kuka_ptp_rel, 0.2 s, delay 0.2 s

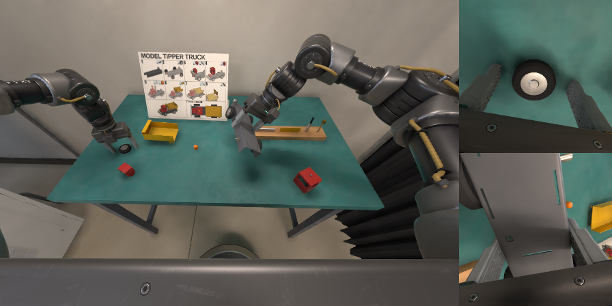R joints 91 26 -80 92 -70 18 154, 545 -50 146, -8 57 -82, -11 81 57, 70. L joints 106 46 -128 80 -65 15 -39, 560 464 15, 0 0 -100, 30 -95 0, 82. Torso joints 704. Base. Head 0 52. Camera 126 0 533, 62 0 -79, 0 -100 0

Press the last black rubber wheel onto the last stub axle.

R: GRIP(59.7)
L: GRIP(37.8)
